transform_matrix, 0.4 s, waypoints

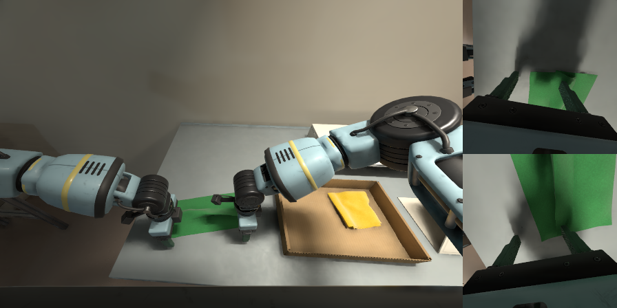R 377 -42 22, -2 0 -100, 100 6 -2, 82. L 361 190 21, -3 0 -100, 100 6 -3, 82. Base. Head 0 46. Camera 162 0 576, 70 0 -72, 0 -100 0
right matrix: -0.059 0.998 -0.025 0.377 0.998 0.059 -0.002 -0.042 0.000 -0.025 -1.000 0.022; gripper: 0.082
left matrix: -0.058 0.998 -0.029 0.361 0.998 0.058 0.002 0.190 0.003 -0.028 -1.000 0.021; gripper: 0.082
base: 0.000 0.000 0.000
head: -0.001 0.798

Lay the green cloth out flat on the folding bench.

right matrix: -0.059 0.998 -0.033 0.366 0.998 0.059 -0.002 -0.043 0.000 -0.033 -0.999 0.021
left matrix: -0.057 0.998 -0.038 0.351 0.998 0.057 0.001 0.189 0.004 -0.037 -0.999 0.021
